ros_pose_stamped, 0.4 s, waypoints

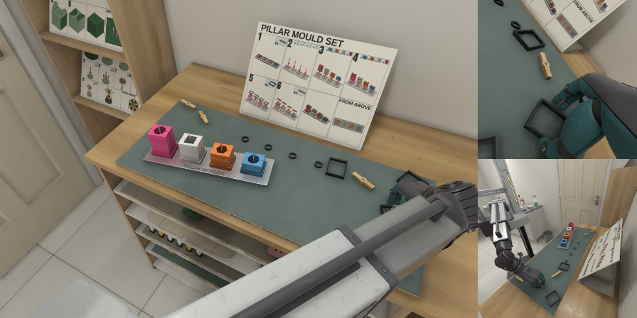R 729 -71 32, 1 1 -100, 78 63 1, 55, tips 15 13 122, 24 85 123, 6 82 123, -9 31 78, -18 32 70. Base. Camera 158 -107 710, 46 49 -74, 70 -71 -3
pose: {position: {x: 0.7291, y: -0.0714, z: 0.0324}, orientation: {x: 0.431, y: 0.902, z: 0.005, w: 0.003}}
gripper: {position: 0.0555}
thumb: {thumb_x: 0.0154, thumb_y: 0.0130, thumb_z: 0.1221}
index: {index_x: 0.0239, index_y: 0.0847, index_z: 0.1230}
middle: {middle_x: 0.0063, middle_y: 0.0821, middle_z: 0.1231}
ring: {ring_x: -0.0086, ring_y: 0.0312, ring_z: 0.0784}
little: {little_x: -0.0185, little_y: 0.0319, little_z: 0.0705}
base: {forward: 0.0000, left: 0.0000, turn_left: 0.000}

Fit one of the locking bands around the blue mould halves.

pose: {position: {x: 0.7290, y: -0.0717, z: 0.0268}, orientation: {x: 0.431, y: 0.902, z: 0.005, w: 0.004}}
gripper: {position: 0.0332}
thumb: {thumb_x: 0.0161, thumb_y: 0.0298, thumb_z: 0.1192}
index: {index_x: 0.0230, index_y: 0.0743, index_z: 0.1231}
middle: {middle_x: 0.0063, middle_y: 0.0694, middle_z: 0.1212}
ring: {ring_x: -0.0086, ring_y: 0.0302, ring_z: 0.0744}
little: {little_x: -0.0164, little_y: 0.0309, little_z: 0.0663}
base: {forward: 0.0001, left: 0.0000, turn_left: 0.000}
